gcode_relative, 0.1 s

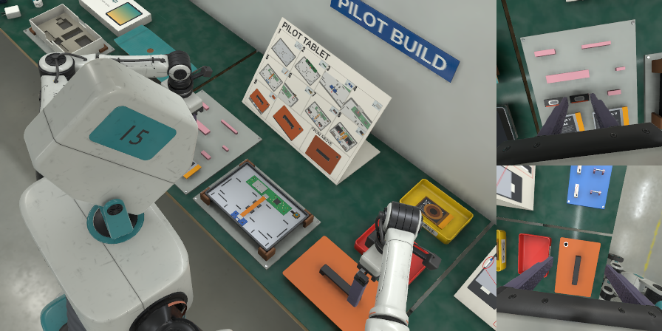R 502 -301 165, 0 0 -100, -99 -12 0, 128. L 450 407 36, 0 0 -100, 12 -99 0, 55. Base. Camera -70 -549 1313, 37 47 -80, 80 -60 3

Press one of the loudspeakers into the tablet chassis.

T2 G91 G1 X0.0 Y-0.3 Z-0.5
